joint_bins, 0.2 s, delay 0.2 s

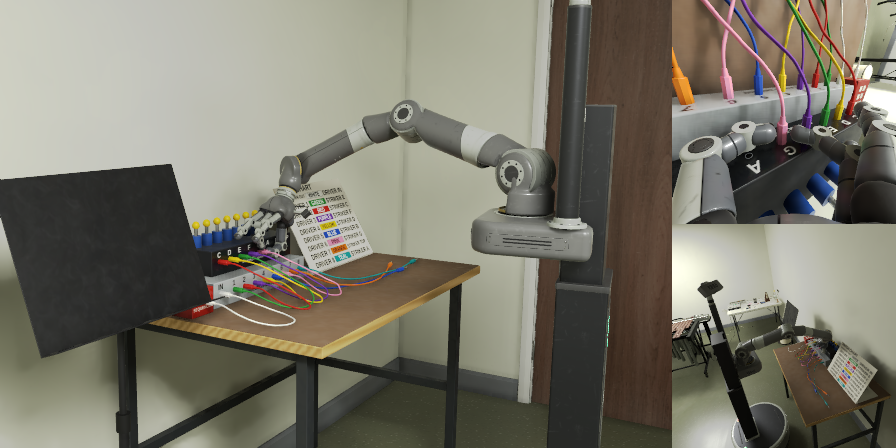R joints 25 67 28 57 -9 72 -120, 793 10 110, 9 57 -81, 12 80 58, 17, tips 0 -22 157, 30 99 174, 0 18 159, -30 101 174. Torso joints 786. Base. Camera -202 1986 545, 36 -92 -16, -93 -37 1

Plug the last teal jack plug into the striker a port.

139 113 125 141 123 135 123 40 128 128 128 128 134 124 128 128 128 128 129 127 128 128 128 128
